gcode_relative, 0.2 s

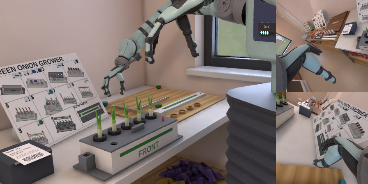R 378 -529 104, -1 29 -96, 100 5 0, 42, tips 13 13 104, 20 68 105, 5 67 105. L 457 114 335, 0 0 -100, -100 0 0, 81, tips 13 10 103, 18 -89 104, 3 -90 105. Base. Camera 753 667 421, -36 -90 -25, -92 38 -5

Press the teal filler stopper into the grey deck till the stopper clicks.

T1 G91 G1 X2.9 Y-46.5 Z-5.8 A-4.6 B0.0 C-5.2 S39.7
T1 M100 (thumb) 0.0 -1.0 0.0
